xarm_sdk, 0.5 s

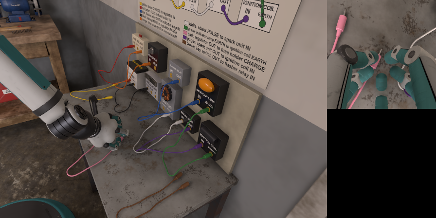R 489 -241 51, 63 24 -74, 12 -97 -21, 25, tips 0 -21 146, 20 -6 146, 12 17 145, -12 16 146, -19 -6 146. Base. Camera 216 -711 553, 59 55 -59, 71 -70 5
arm.set_servo_cartesian([488.7, -240.7, 50.9, -163.9, -40.1, -3.3])
arm.set_gripper_position(133)
arm.move_thumb(0.0, -20.6, 146.0)
arm.move_index(19.6, -6.2, 145.6)
arm.move_middle(12.1, 16.7, 145.5)
arm.move_ring(-11.7, 16.2, 145.7)
arm.move_little(-19.2, -6.2, 145.7)
base.move(0.0, 0.0, 0.0)

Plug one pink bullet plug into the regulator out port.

arm.set_servo_cartesian([492.7, -239.7, 37.9, -163.9, -40.0, -2.5])
arm.set_gripper_position(136)
arm.move_thumb(0.0, -20.0, 145.8)
arm.move_index(20.4, -6.5, 146.7)
arm.move_middle(12.7, 16.7, 146.7)
arm.move_ring(-12.2, 16.9, 146.9)
arm.move_little(-19.8, -6.2, 146.8)
base.move(-0.1, 0.0, 0.0)
